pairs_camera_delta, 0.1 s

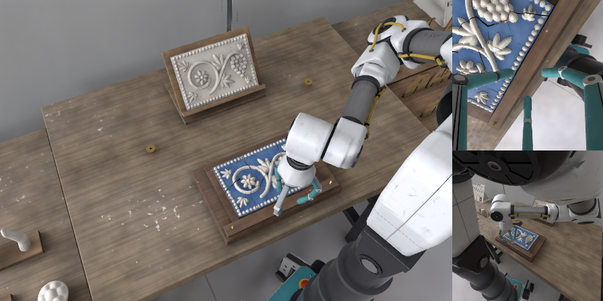R 157 128 1006, -1 54 84, 44 76 -48, 54, tips 0 -34 200, 29 16 200, -29 17 200. Base. Camera 997, 0 -55 -84

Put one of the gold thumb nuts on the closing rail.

position x=+0 y=-5 z=-7 rotation rx=-0.8 ry=+0.2 rz=-0.2 grip=+2 thumb thumb_x=+0 thumb_y=+0 thumb_z=+0 index index_x=+0 index_y=+0 index_z=+0 middle middle_x=-1 middle_y=+1 middle_z=+0 | base forward=+0 left=+0 turn_left=+0.0
